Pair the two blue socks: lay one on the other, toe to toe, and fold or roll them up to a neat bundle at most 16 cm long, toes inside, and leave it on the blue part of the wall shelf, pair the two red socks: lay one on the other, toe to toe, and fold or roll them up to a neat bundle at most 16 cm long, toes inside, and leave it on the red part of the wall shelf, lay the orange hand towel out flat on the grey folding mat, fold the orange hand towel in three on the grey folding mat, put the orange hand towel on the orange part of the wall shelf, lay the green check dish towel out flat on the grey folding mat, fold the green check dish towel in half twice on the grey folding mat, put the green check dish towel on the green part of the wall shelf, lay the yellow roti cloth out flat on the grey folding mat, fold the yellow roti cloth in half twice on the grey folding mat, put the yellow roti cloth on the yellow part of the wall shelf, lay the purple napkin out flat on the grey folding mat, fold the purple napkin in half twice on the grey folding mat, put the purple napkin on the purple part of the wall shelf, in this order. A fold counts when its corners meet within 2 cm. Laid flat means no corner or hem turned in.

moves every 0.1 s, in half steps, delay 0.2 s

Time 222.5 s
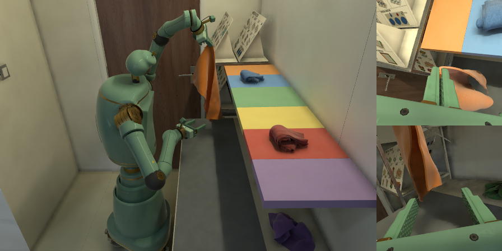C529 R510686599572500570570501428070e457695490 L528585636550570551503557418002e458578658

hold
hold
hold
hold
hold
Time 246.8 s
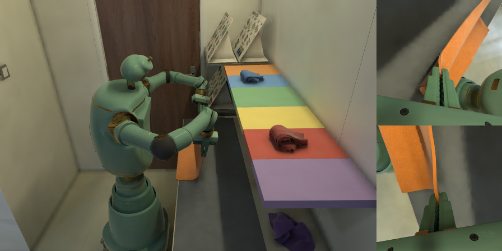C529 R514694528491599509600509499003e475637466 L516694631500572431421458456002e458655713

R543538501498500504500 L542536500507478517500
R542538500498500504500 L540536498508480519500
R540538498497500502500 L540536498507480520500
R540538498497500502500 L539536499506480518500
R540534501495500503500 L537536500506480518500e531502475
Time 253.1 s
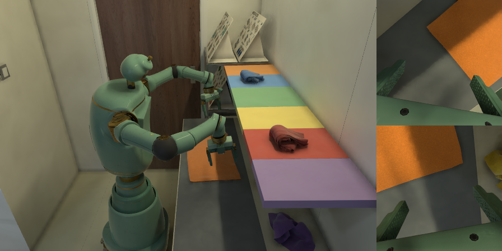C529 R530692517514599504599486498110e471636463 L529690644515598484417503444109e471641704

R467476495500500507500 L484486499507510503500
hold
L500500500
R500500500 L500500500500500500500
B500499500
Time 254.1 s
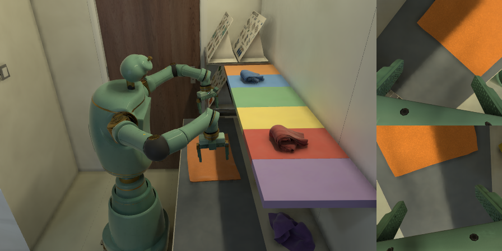C529 R524687506509599504600491497110e469633451 L527687634513598488413505451109e473639695

B504481500
L499500508
hold
hold
hold
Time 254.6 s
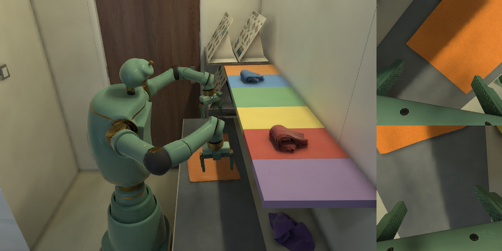C529 R526687496509599504600491497110e471633442 L529687625513599488413505451109e474639685

hold
hold
R500500503500502500495 L497500500500498500496
R503504505502510499500 L493500493500494500500
R509510509503518498494 L487500485500488503495
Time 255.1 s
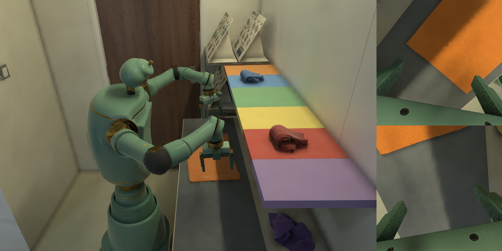C529 R526687496509599504600491497110e471633442 L529687625513598488413505451108e474639685

R512512513502522496495 L482502478499486506500
R512512513502524496494 L480504475499484506494
R510514515503526498494 L480504472500484503500
R510514515505528497494 L479504468500484503494
R514516517504530495494 L480506462499482506500
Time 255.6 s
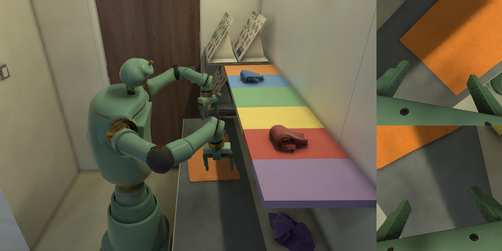C529 R529691500513599504596489475094e473634444 L524688619511599489421502439094e477637683

R517518520504530495494 L481510457499480506493
R517518520504530495494 L480512455499480506500
R517518520504532495494 L479512454499480506493
R517518520505532497494 L479514446499480506500
R518520522505534497494 L478516442499480506493
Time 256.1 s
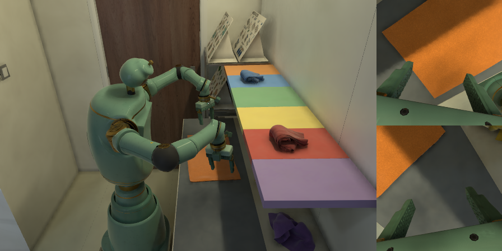C529 R533696504518598503586486451078e478634448 L519691608508599491432499427074e483635677

R521522522504534495494 L477516440498478504500
R521522522504534495494 L477514440496478505494
R520522525504534495494 L476514439497478507500
R519522526504534495494 L476514436499478506494
R517520527504532499494 L478516428501478504500
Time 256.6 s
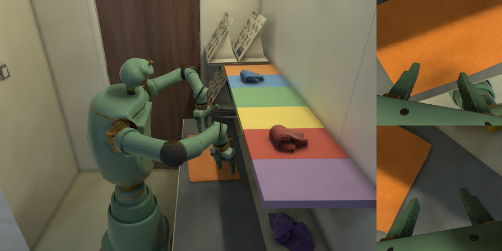C529 R539702511522598500564486425064e484635455 L513695592505599491449495414061e492633664

R518518529505530504494 L476518419501476504495
R521518532505528506494 L476518411500474503500
R523518535506526508494 L476520409500474503496
R523516535506526508494 L474520403500476503500
R522516534505526506494 L473520401500476503495
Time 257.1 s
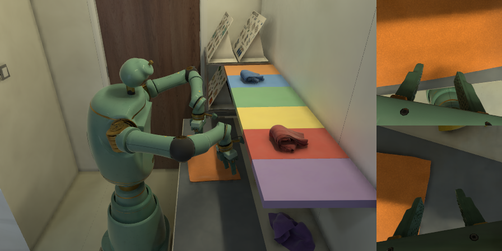C529 R545708520518598498537491408048e492637466 L506701567502600493474494404046e501630641

R519520530503526505500 L477522403500476503500
R517522527505526506500 L481524408500478503500
R515522521505524506500 L487526416500478503500
R510522515503522505495 L492530427498480501495
R505522514505516506500 L498536442500486500500
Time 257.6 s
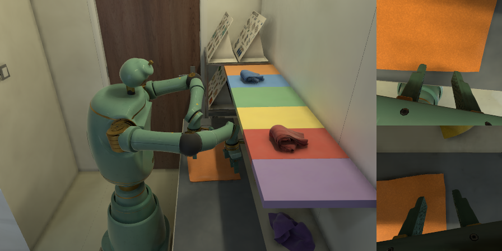C529 R550714528511599498515497401042e498641478 L501707544501600495494495400041e502632613

R501524509503510510500 L500542456503492500500
R501528504501506512500 L504552465506496501500
R498528501500504510500 L509558474507500500500
R498516501 L507538485
R498504501501500502500
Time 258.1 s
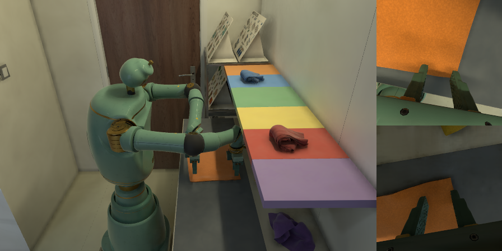C529 R552721530501600500503500400037e500646484 L501719530499600499504499400036e499641597

L501498502
hold
hold
hold
R499498498
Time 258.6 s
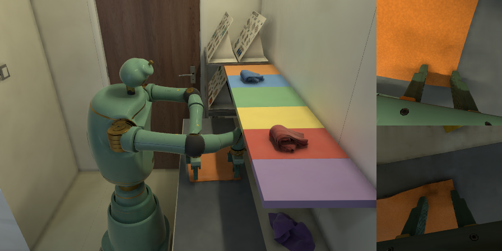C529 R551723530500600500503500400037e500647484 L501722529500600500504500400036e499643596

R499498496
Re500492503
hold
hold
hold
R498500501 L500500500
